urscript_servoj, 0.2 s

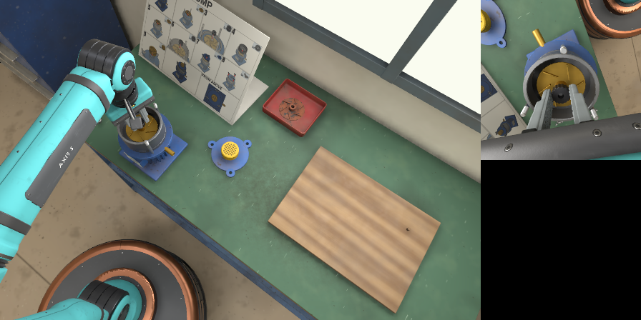R joints 3 -11 107 0 84 -59, 541 -29 180, 0 0 -100, -83 56 0, 26. Camera 226 -367 922, 36 8 -93, 27 -96 2
servoj([0.0597, -0.1947, 1.8603, -0.0001, 1.4743, -1.0338])
rq_move(194)

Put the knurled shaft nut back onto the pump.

servoj([0.0588, -0.1941, 1.8634, 0.0000, 1.4715, -1.0333])
rq_move(159)
